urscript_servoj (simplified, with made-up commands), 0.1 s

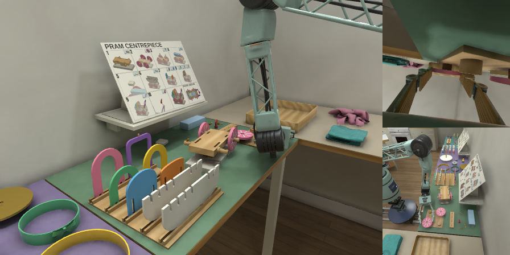R joints 8 71 124 -115 82 14, 657 -390 45, 24 -94 -24, 97 25 0, 94. Torso joints 192. Base. Camera 302 731 462, 57 -75 -34, -80 -61 0
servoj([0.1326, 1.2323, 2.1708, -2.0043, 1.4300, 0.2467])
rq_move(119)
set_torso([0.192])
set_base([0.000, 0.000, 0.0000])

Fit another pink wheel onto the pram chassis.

servoj([0.1326, 1.2219, 2.1780, -2.0042, 1.4288, 0.2445])
rq_move(131)
